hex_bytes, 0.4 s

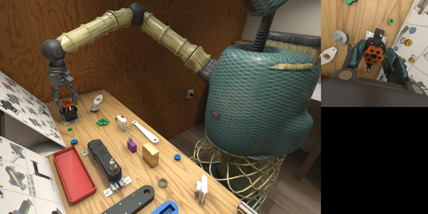R -424 387 701, -1 100 1, -77 0 -64, 57. Base. Camera 485, 2 49 87, 100 -4 0

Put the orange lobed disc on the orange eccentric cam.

8037F781F800800800946800800800
